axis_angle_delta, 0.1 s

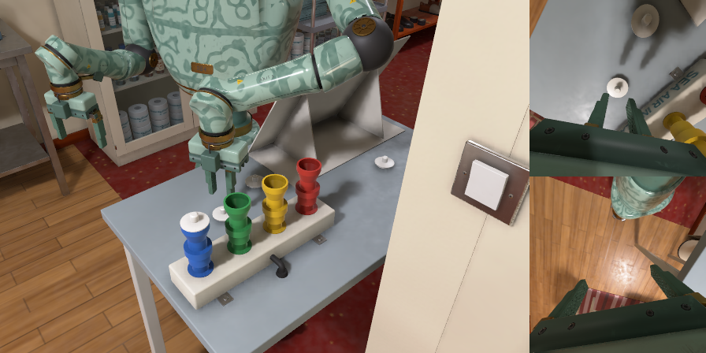R 332 -250 84, 0 0 -100, 0 100 0, 110. L 392 156 76, 0 0 -100, 3 100 0, 32. Base. Camera 1072 511 675, -75 -28 -60, -35 94 -1

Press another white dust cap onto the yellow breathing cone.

left position: -0.1 0.0 -2.4; rotation: -0.31 -0.93 -0.20 0.1
base: 0.0 0.0 0.0
